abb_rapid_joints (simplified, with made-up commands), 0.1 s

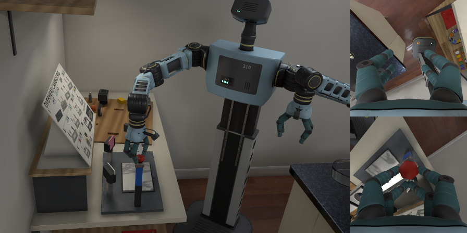R joints 77 22 -71 51 -108 93 -154, 616 -202 254, 0 0 -100, 100 1 0, 31, tips 19 -23 131, 19 24 131, -19 5 130, -19 -5 130. L joints 83 79 -61 126 -78 108 -41, 361 301 400, 0 0 -100, 0 -100 0, 60, tips 19 38 131, 19 -38 131, -19 -37 131, -19 38 131. Torso joints 828. Base. Camera 1510 353 978, -81 -37 -46, -46 89 9
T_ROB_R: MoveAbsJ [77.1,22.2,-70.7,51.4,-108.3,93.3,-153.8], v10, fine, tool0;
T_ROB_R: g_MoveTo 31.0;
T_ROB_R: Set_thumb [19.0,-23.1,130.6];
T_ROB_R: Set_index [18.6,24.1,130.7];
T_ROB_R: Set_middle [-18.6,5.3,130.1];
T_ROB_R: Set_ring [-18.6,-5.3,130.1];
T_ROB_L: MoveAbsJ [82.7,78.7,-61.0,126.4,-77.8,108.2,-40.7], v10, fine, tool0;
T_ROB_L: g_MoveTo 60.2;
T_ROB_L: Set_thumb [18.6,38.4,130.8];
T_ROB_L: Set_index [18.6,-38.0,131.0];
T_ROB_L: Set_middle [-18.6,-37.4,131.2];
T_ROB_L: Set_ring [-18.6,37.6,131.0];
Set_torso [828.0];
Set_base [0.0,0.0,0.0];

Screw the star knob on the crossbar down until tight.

T_ROB_R: MoveAbsJ [76.7,22.9,-70.2,52.5,-108.3,93.3,-149.0], v50, fine, tool0;
T_ROB_R: g_MoveTo 16.0;
T_ROB_R: Set_thumb [19.0,-3.8,123.8];
T_ROB_R: Set_index [18.6,-4.5,118.8];
T_ROB_R: Set_middle [-18.6,-19.7,114.1];
T_ROB_R: Set_ring [-18.6,19.7,114.1];
T_ROB_L: g_MoveTo 60.3;
T_ROB_L: Set_thumb [18.6,38.7,130.8];
T_ROB_L: Set_index [18.6,-37.3,130.5];
T_ROB_L: Set_middle [-18.6,-37.7,131.2];
T_ROB_L: Set_ring [-18.6,38.0,131.0];
